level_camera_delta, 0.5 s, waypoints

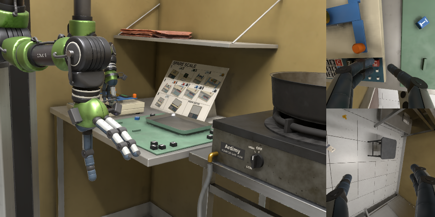R -99 275 690, 45 81 -38, 62 -59 -53, 126, tips 0 -75 146, 12 74 147, -12 74 147. L -242 335 1633, -7 98 16, 50 17 -85, 29, tips 0 24 145, 12 -22 146, -12 -22 146. Base. Camera 423, 1 21 98, 100 -5 0

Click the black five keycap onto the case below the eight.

R500500500t500500500i500500500m500500500 L594508451513604500501t500501500i500499500m500499500 B500500500
